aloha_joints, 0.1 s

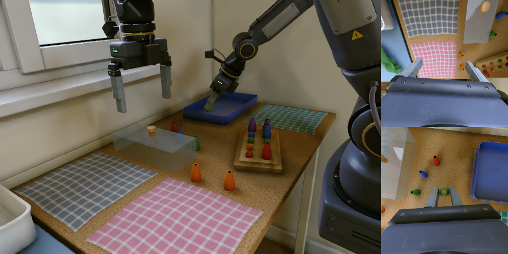R joints -23 46 -6 92 -37 21 26, 594 -24 114, 47 18 -86, 36 -93 0, 28. L joints 5 22 -1 83 -20 74 -1, 486 323 236, 0 0 -100, 0 -100 0, 110. Torso joints 505. Base. Camera 24 669 397, 64 -67 -37, -73 -68 -4
[0.084, 0.378, -0.025, 1.455, -0.352, 1.288, -0.012, 1.00, -0.397, 0.805, -0.096, 1.612, -0.643, 0.363, 0.456, 0.25, 0.505, 0.000, 0.000, 0.000]

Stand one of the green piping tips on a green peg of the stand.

[0.084, 0.378, -0.025, 1.455, -0.353, 1.287, -0.012, 1.00, -0.497, 0.729, -0.176, 1.793, -0.678, 0.271, 0.528, 0.22, 0.505, 0.000, 0.000, 0.000]
